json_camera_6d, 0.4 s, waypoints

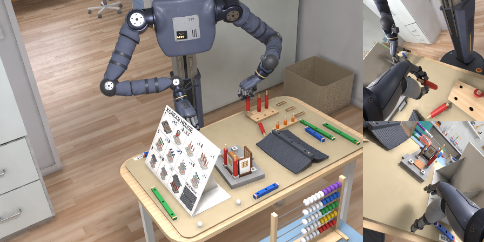R 48 26 2080, 9 83 55, 43 46 -77, 96, tips 15 -12 123, 21 106 124, 4 106 125, -13 107 122, -28 104 102. L 326 -113 2123, 9 83 55, 100 -7 -7, 12, tips 14 -33 124, 24 -61 126, 6 -60 125, -10 -41 60, -21 -40 55. Base. Camera 1263, -9 -83 -55
{"right": {"position": [0.048, 0.026, 2.080], "rotation": [0.897, -0.303, 0.323, 0.435, 0.461, -0.774], "gripper": 0.096, "thumb": [0.015, -0.012, 0.123], "index": [0.021, 0.106, 0.124], "middle": [0.004, 0.106, 0.125], "ring": [-0.013, 0.107, 0.122], "little": [-0.028, 0.104, 0.102]}, "left": {"position": [0.326, -0.113, 2.123], "rotation": [0.020, -0.555, 0.832, 0.995, -0.068, -0.070], "gripper": 0.012, "thumb": [0.014, -0.033, 0.124], "index": [0.024, -0.061, 0.126], "middle": [0.006, -0.060, 0.125], "ring": [-0.010, -0.041, 0.060], "little": [-0.021, -0.040, 0.055]}, "base": [0.000, 0.000, 0.000]}

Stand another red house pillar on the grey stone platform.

{"right": {"position": [0.048, 0.026, 2.080], "rotation": [0.896, -0.304, 0.323, 0.435, 0.461, -0.774], "gripper": 0.096, "thumb": [0.015, -0.012, 0.123], "index": [0.021, 0.106, 0.124], "middle": [0.004, 0.106, 0.125], "ring": [-0.013, 0.107, 0.122], "little": [-0.028, 0.104, 0.102]}, "left": {"position": [0.293, -0.082, 2.072], "rotation": [-0.036, -0.544, 0.838, 0.995, -0.096, -0.019], "gripper": 0.000, "thumb": [0.016, -0.038, 0.123], "index": [0.023, -0.058, 0.124], "middle": [0.006, -0.058, 0.124], "ring": [-0.010, -0.041, 0.060], "little": [-0.021, -0.040, 0.055]}, "base": [0.000, 0.000, 0.000]}
